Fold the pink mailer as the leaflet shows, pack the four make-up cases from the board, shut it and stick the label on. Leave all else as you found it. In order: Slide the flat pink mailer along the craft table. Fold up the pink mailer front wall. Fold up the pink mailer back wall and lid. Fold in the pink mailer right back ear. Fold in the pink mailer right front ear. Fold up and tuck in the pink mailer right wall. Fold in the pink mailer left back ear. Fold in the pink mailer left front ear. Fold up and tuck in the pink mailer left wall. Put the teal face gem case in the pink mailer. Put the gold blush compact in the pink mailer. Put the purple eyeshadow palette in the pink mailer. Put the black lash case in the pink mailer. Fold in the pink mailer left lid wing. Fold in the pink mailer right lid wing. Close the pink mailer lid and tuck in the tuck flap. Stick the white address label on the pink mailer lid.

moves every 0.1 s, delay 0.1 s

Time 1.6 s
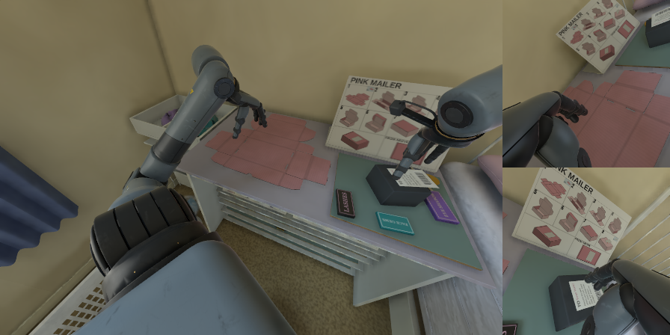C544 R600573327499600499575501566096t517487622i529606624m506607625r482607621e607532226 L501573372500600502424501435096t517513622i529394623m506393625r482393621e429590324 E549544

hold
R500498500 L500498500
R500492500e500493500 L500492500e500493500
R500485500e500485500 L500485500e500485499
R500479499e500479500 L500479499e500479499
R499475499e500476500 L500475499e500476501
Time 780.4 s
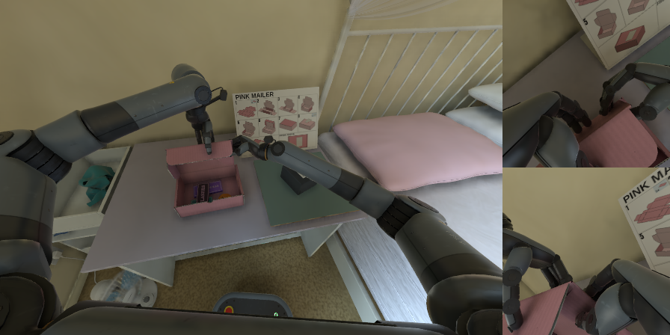C548 R477609368408526472471498596004t516536623i524556624m506558624r486560620e588588290 L465598362511581443518442421058t517493624i527419625m506418624r485421621e403552301 E503548

Ri500498499 Li500504500m500504500r500504500
Lt500496500i500498500m500499500r500495500
Rt502510497 Li500496500
Rt503511497i500497499m500495498r500498499 Lt500496500
Rt503513496i500496499 Lt500495500
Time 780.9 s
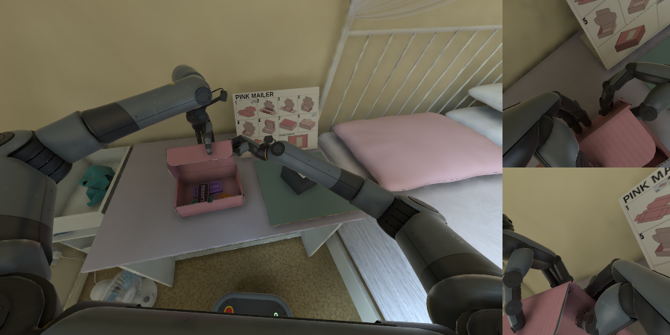C548 R477609368408526472471498596004t516536623i524556624m506558623r486560620e588588290 L465599362511581443518442421057t516492623i527418625m506418624r484418621e403552301 E503548

hold
Rt503512496 Lt501494500
Rt502510497i500497499 Lt501497500i500503500m500503500r500503500
Rt502509497 Lt501494500i500502500m500501500r501506500
Ri500498499r500499500 Lt501491500i500503500m500501500
Rt502508497m500496498 Li500502500
Rt502508498
Rt502509497i500497499m500495498r500498499 Lt500494500
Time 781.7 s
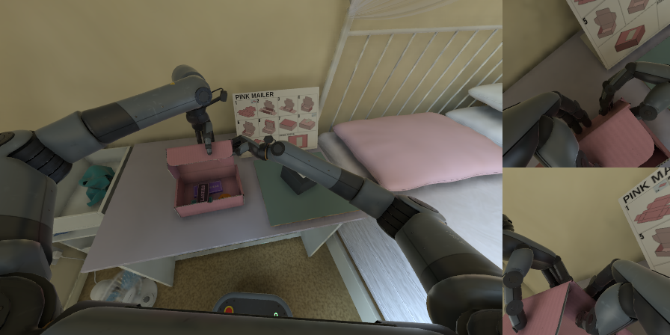C548 R477609368408526472471498596004t517537623i524556624m506558624r486560620e588588290 L465599362511581443518442421054t517490624i527420625m506419624r485423621e403552301 E503548

Rt503512496i500495499m500494498
Rt503513496
Lt501494500
Rt502511497i500496499
Rt502509498i500498499m500495498
Rt502507498m500496498r500499500
Rt502505499i500499500m500497499r500501500
Rt501503499m500498500
Rt501502499i500499500m500499500
Rr500501501
Rt501502499i500500499r500502501
Rt501502500
Rt501504499i500499499r500499500
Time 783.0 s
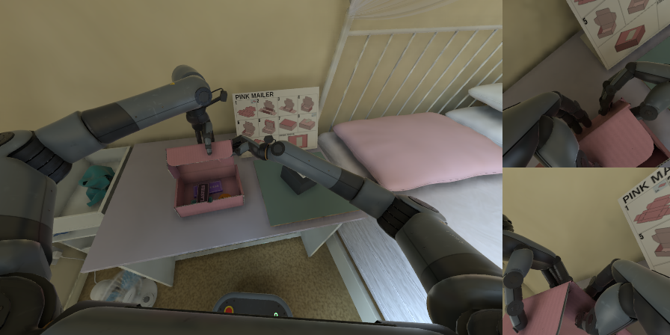C548 R477608368408526472471498596006t517536623i524557625m506558624r486562621e588588290 L465599362511581443518442420053t516489624i527420625m506419624r485423621e403552301 E503548

Rr500499500
Rt500501499i500499500m500499500
Rt500499500i500501500m500501500r500501500
Rt500498500i500502500r500502500
Rt500498500i500502500m500502500r500503500
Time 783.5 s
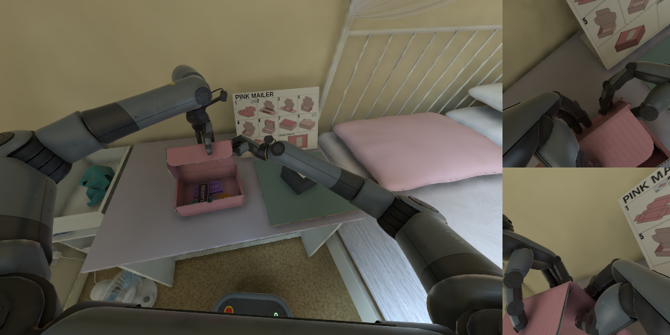C548 R477608368408526472471498596007t516534623i524557624m506559625r486562621e588588290 L465599362511581443518442420053t516489624i527420625m506419624r485423621e403552301 E503548

Rt500498500i500503500m500503500r500504500
Rt501495500i501506500m500506500r499506500 Lt501492500i500503500m500502500r500501500
Rt501489500i501511501m500511500r499510500 Lr500502500
Rt501485499i501513500m500512500r499512500 Lm500502500
Rt501486499i501510500r499507500
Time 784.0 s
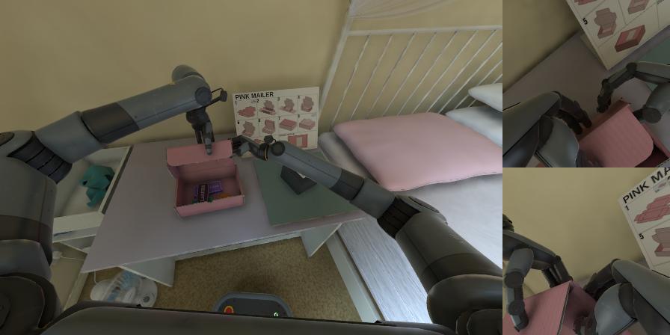C548 R477608368408526472471498596023t516527624i525565625m506566625r485570621e588588290 L465599362511582443518442420052t517489624i527421625m506420625r485423621e403552301 E503548

Rt501490499r500501500 Lr500502499
hold
Rt501499500
Rt501501500
R500500500t501503500 Lr500501500
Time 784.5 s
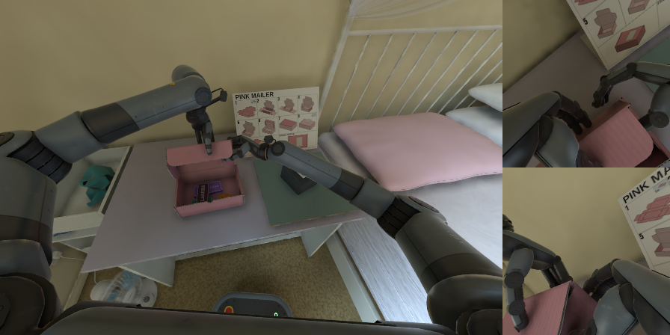C548 R477608368408526472471498596046t517512623i526575625m506575625r485575621e588588290 L465599363511582443518442420052t517489624i526421625m506420625r485424621e403552301 E503548

R503500500t500504500
R506500499t500505501
R510500500t500505501
R514500500t500505501
R516500500t500504500
R518500500
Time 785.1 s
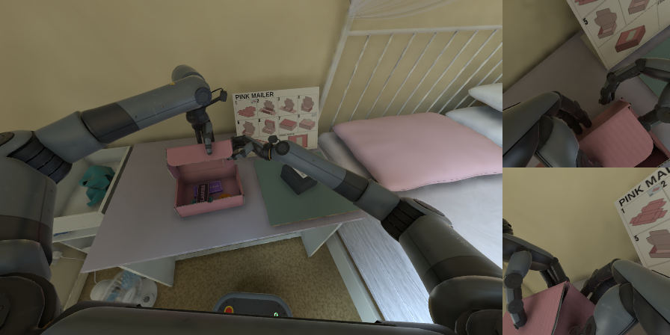C548 R481608367407526473471498596041t517517624i526575625m506575625r485575621e590588288 L465599363511582443518442420051t517488624i526421625m506420625r485424621e403552301 E503548

R519499502t500501500
R520500503
R520500504
R520501504t499499500
R518500504
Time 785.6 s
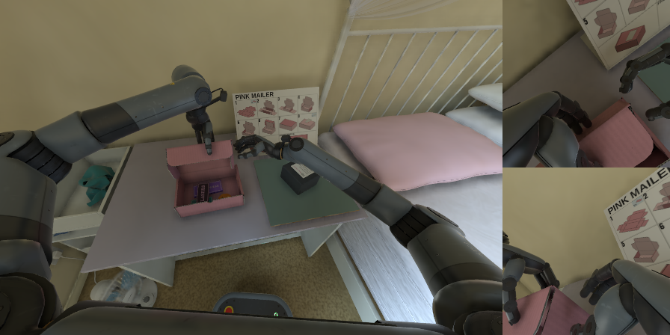C548 R492608368407526473471498596039t517519624i526575625m506575625r485575621e594590284 L465599363511582443518442420051t517488624i526421625m506420625r485424621e403552301 E503548

R516500503
R509500502 Lr500500501
R503500501
Lr500501500
hold
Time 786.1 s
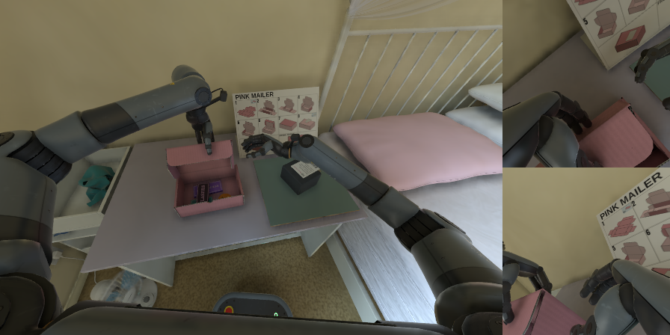C548 R498608370408526472471498596040t517519624i526575625m506575625r485575621e596591282 L465599363511582443518442420051t517488624i526421625m506420625r485424622e403552301 E503548

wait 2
L500502497503500500500
L501502493505500501500
L501503490507500502500
L502504489509500502500t500491499i500504499m500503499
L502504489509500502500
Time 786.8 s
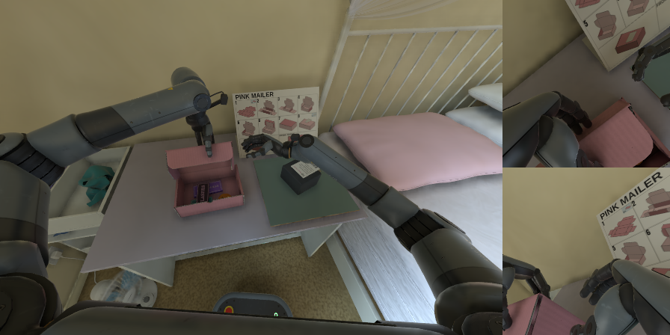C548 R498608370408526472471498596040t517519624i526575625m506575625r485575621e596591282 L466599360509585449518448417051t517488624i526421625m506420625r485424621e400552299 E503548

L502504489509500501500t500492499
L502505489509500502500i500503500
L502506488508500502500m500502500
L502506488508500502500
L502507489509500501500
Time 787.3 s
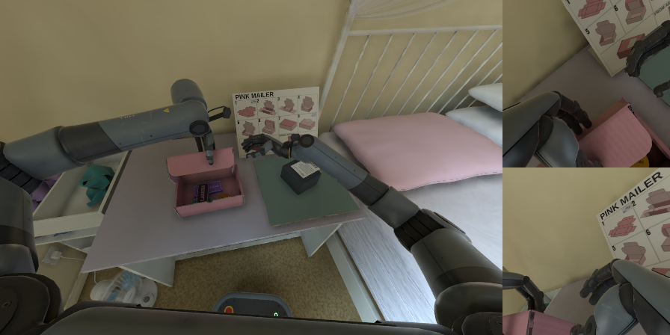C548 R498608370408526472471498596040t516519624i526575625m506575625r485575621e596591282 L467601355506593465520464409049t517487624i526422624m506421624r485424621e394552294 E503548

L502507489509500501500
L502508489508499502500
L501509490508499502500
L501509490508500502500
L501509491507500502500
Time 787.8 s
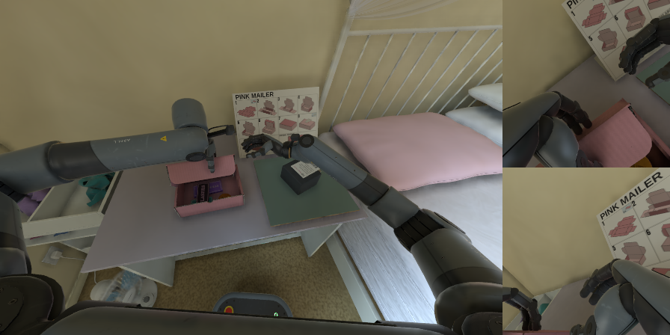C548 R498608370408526472471498596040t517519624i526575625m506575625r485575621e596591282 L468604350503598481521481404049t516487623i526422625m506421624r485424621e390554289 E503548

L501508493506500501500e497500496
L500506496
L500504498501500500500
hold
hold
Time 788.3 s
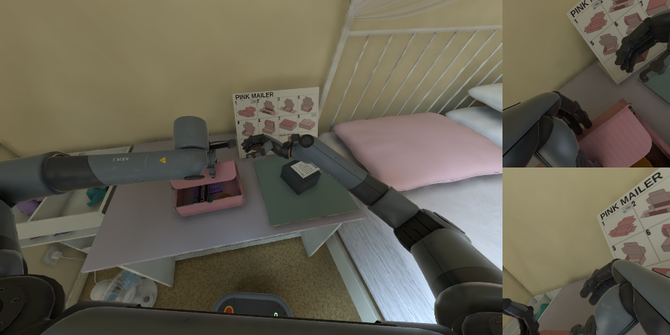C548 R498609370408526472471498596040t516519624i526575625m506575625r485575621e596591283 L469607347501600491521491403049t517487623i526422625m506421624r485425621e389554288 E503548

L499502500
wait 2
L499504498501500500500
L500506496503500501500
L500507496504500501500
L500507496504500501500
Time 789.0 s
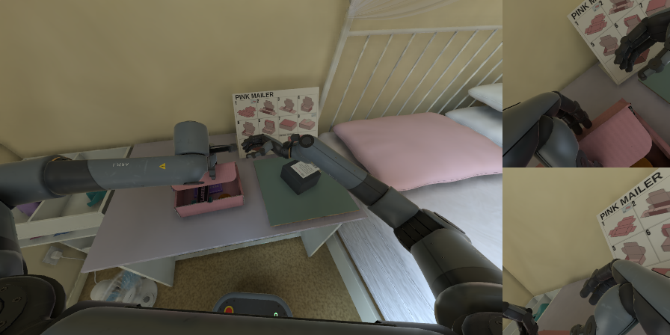C548 R498609370408526472471498596040t517519624i526575625m506575625r485575621e596591282 L469608346500600495521495402049t517487623i526422625m506421624r485425621e389555287 E503548

L500507496505500501500
L500508496505500501500
L500508496504500501500
L500507496504499501500i500502500
L500508496504499501500
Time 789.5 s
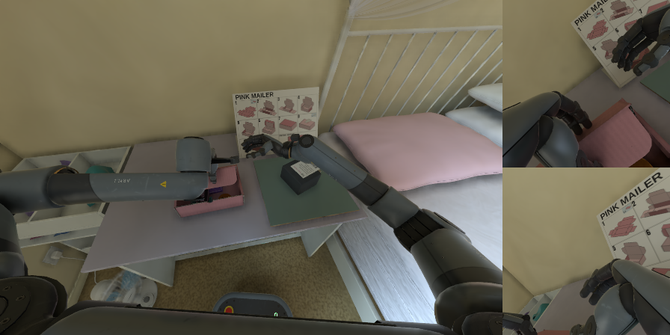C548 R498608370408526472471498596040t516519624i526575625m506575625r485575621e596591283 L469610345498600505521505402048t517487623i526423625m506421624r485425621e388557286 E503548

L500508496504500501500
L500508496504500501500t501494500i500501500
L500508497505500501500
L500508497505500501500t500495500
L500508497504500501500
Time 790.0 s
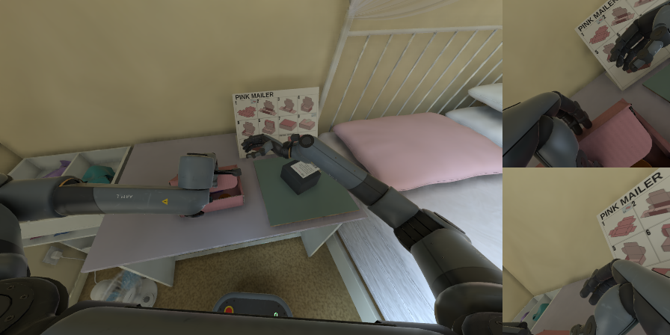C548 R498609370408526472471498596040t517519624i526575625m506575625r485575621e596591283 L470613342496599514521515403048t517487624i526423625m506421624r485425621e388561286 E503548

L500508498504500501500t500493499
L499508498504500501500i500502500
L499508497505500501500
L500509497505500501500r500501500
L500508498504500501500
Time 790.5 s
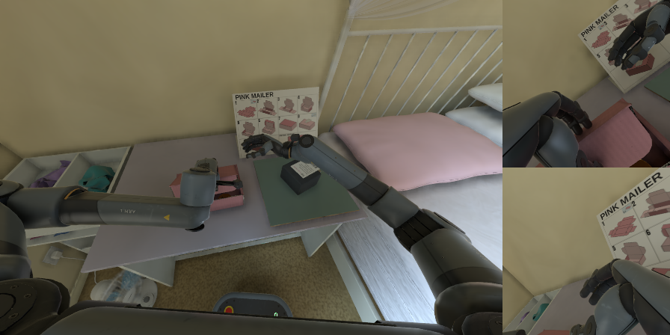C548 R498609370408526472471498596040t517519624i526575625m506575625r485575621e596591283 L470615341495597524520524405048t517487623i526422625m506421624r485425621e388564285 E503548

Lt501494500i500501500
L499504501
L499503501t500495500
hold
L499503501500499500500t500493499
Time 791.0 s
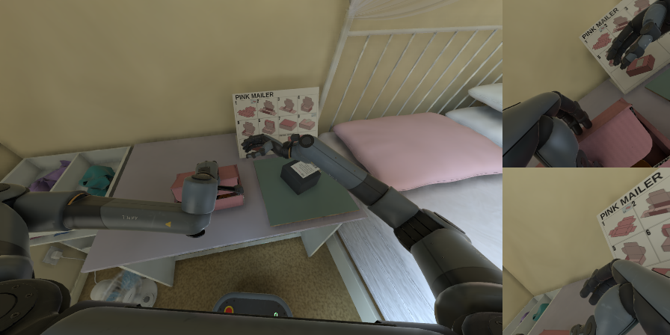C548 R498609370408526472471498596040t517519624i526575625m506575625r485575621e596591283 L470617340494596526520527406049t517487624i526423625m506421624r485425621e389566284 E503548

L499504500502499500500t500492499i500502500
L499506499503500501500
L499508498504500501500
L500509498505500501500
L499509499505500501500t501494500
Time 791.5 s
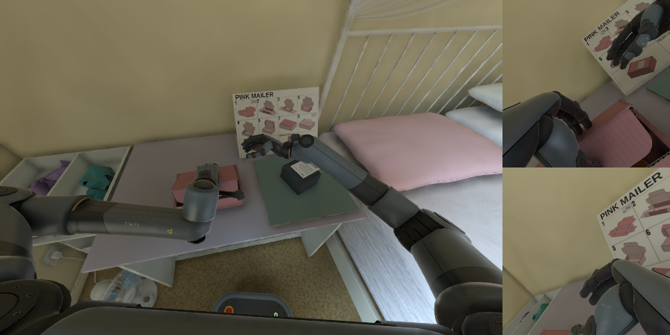C548 R498609370408526472471498596040t517519624i526575625m506575625r485575621e596591283 L470618339493594532520533408048t516487623i526422625m506421624r485425621e389568284 E503548

L499508499504500501500i500501500
L500508499504500501500t501495500
L500508498504500501500t500495500e503505501
L500507498504500501500t500493500i500502500e503504502
L500507499504500501500
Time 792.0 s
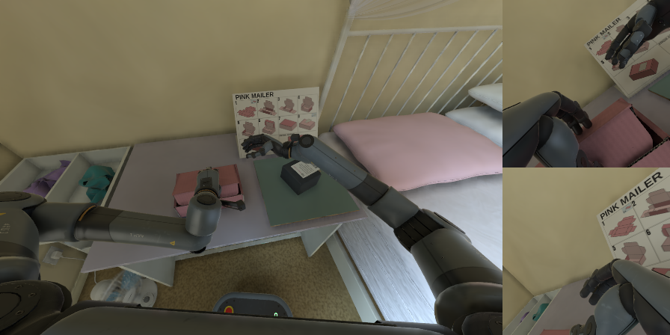C548 R498608370408526472471498596040t517519624i526575625m506575625r485575621e596591282 L470622338491591541519541411050t517487624i526422625m506421624r485425621e390572284 E503548

L500506499503500500500
L500504500t500493499i500503500
Li500503500
L500502501500500500500i500503500
Li500503499
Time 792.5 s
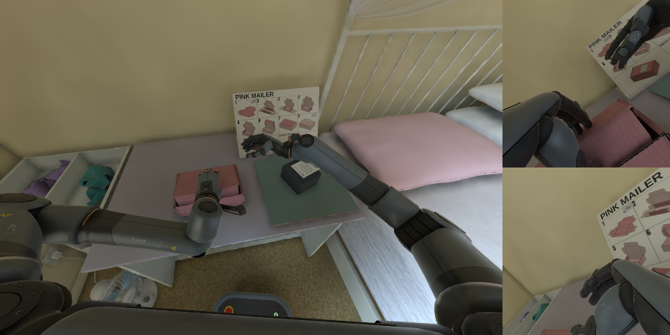C548 R498608370408526472471498596040t517519624i526575625m506575625r485575621e596591283 L470623338491589544519545413049t517487624i526422625m506421624r485424621e391573284 E503548

hold
L500501501498500500500i500502500
L500499501494500499500
L500498502490500498500
L499498502488500497500m500503500
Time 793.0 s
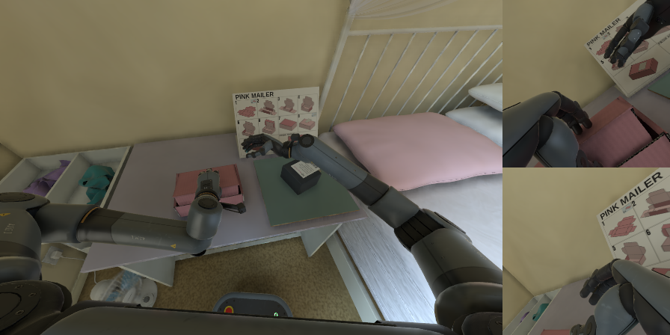C548 R498608370408526472471498596040t517519624i526575625m506575625r485575621e596591282 L471622338491591539519540411049t516487623i526422625m506420624r485424621e390573284 E503548

L499498501488500497500i501502500
L500499501488500498500
L500500501488500498500t501496500m500502500r500501500
L499500500488500497500t500498500
L499500500489500497500t500497500m500504500e498489501
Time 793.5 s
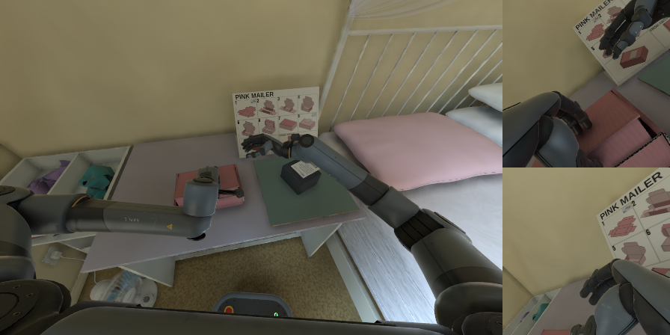C548 R498608370408526472471498596040t517519624i526575625m506575625r485575621e596591282 L471622337495598519521519404046t517484623i526423625m506420625r485426621e389568284 E503548

Re501496501 L500500500490500498500t500498500m500504500e500490503
L500500501492499498500t500499500
L500501500495500499500
L500501500498500500500
hold
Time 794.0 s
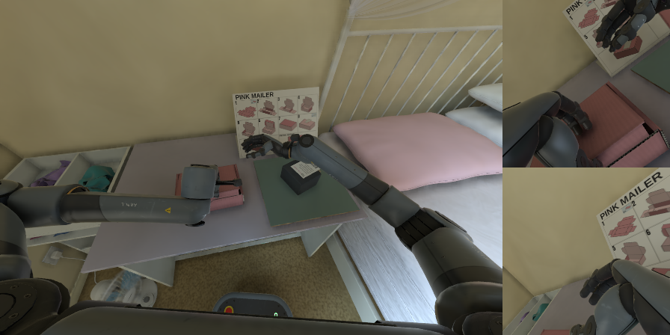C548 R498609370408526472471498596040t516519624i526575625m506575625r485575621e596590283 L470622337498600505521505402044t517483623i526424625m506421625r485426621e388564285 E503548

hold
Lt498511500m500499500
Lt497517501m500499500
Lt497521500
Lt497519498
Lt498516496
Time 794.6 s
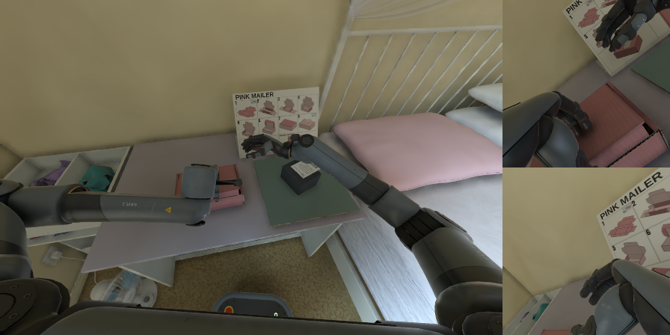C548 R498609370408526472471498596040t516519624i526575625m506575625r485575621e596590283 L470622337498600505521505402061t514500624i526424625m506421625r485426621e388564285 E503548

hold
hold
hold
hold
L500501500
L500503499
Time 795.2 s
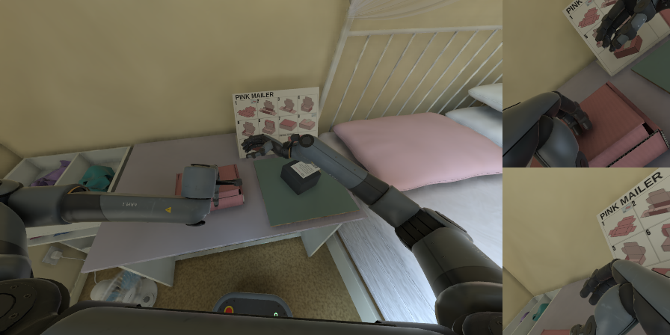C548 R498609370408526472471498596040t516519624i526575625m506575625r485575621e596590283 L470622337498600505522505402077t512516620i526424625m506421625r485426621e389564285 E503548

L500505499
L500506499m500501500
L500506499
L500506499
L500506500m500500501
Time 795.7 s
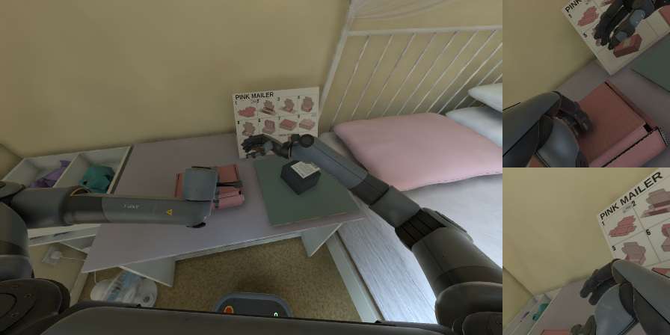C548 R498609370408526472471498596040t516519624i526575625m506575625r485575621e596590283 L471624337498600505522505402077t512516620i526424625m506421625r485426621e389565285 E503548

L500505500
L500505499
L500505499m500499500
L500504499
L500504500
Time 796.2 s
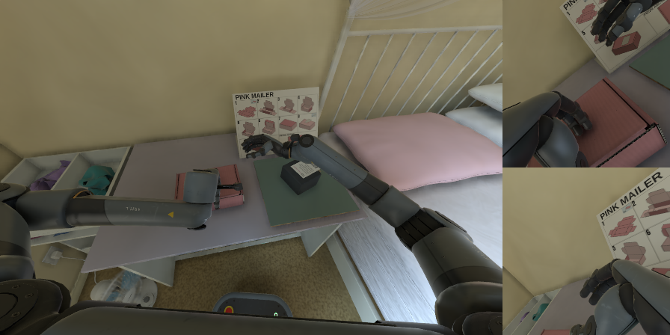C548 R498609370408526472471498596040t516519624i526575625m506575625r485575621e596590283 L471626337498600505522505402077t512516620i526424625m506421625r485426621e389566284 E503548

L500504500
hold
L500502499
hold
hold
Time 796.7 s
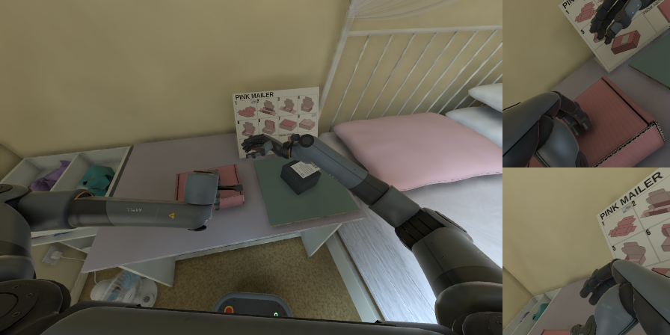C548 R498609370408526472471498596040t516519624i526575625m506575625r485575621e596590283 L471627337498600505522505402077t512516620i526424625m506421625r485426621e389567284 E503548

L500501500
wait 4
L500501500
hold
L500502500
hold
L500503500
hold
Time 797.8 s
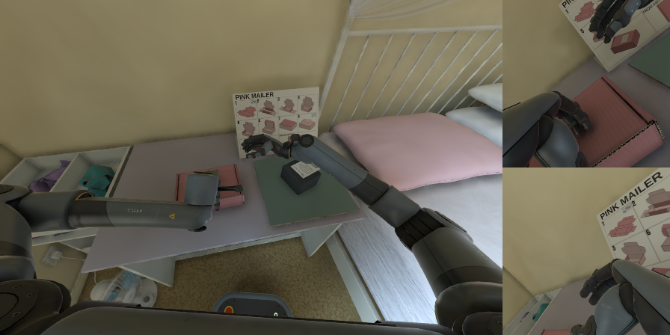C548 R498609370408526472471498596040t516519624i526575625m506575625r485575621e596590283 L471628337498600505522505402077t512516620i526424625m506421625r485426621e389567284 E503548

hold
hold
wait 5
R510498496496501499500 L500499500
R520497491491502498500 L500497500
R525496489489502497500 L500495500
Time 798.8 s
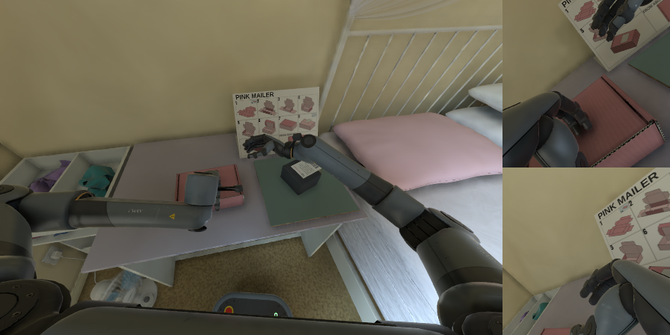C548 R501608368407526472472503596040t516519624i526575625m506575625r485575621e598589282 L471628336498600505522505402077t512516620i526424625m506421625r485426621e389567284 E503548

R524495489490501497500 L500493500
R524494490490501497500 L500493500
R523495490489501497500 L500493500
R523496490489502497500 L500493500
R523496490490502498500 L500492500
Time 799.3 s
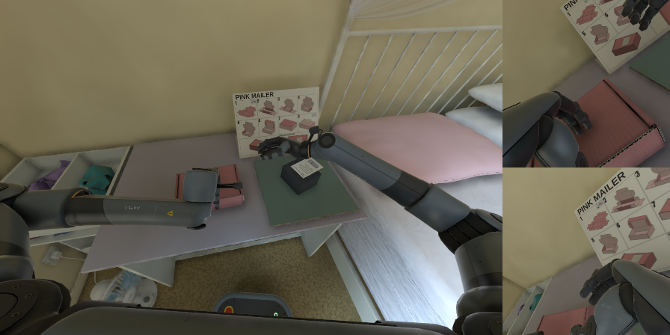C548 R514606362408525470476524594040t516519624i526575625m506575625r485575621e609580276 L471624336498600505522505402077t512516620i526424625m506421625r485426621e389566284 E503548

R523495489490501498500e515482490 L500491500
R523494489490501497500 L500490500
R523495490490501497500 L500491500
R522496491490501498500 L500493500
R514497494494501499500 Le500495501
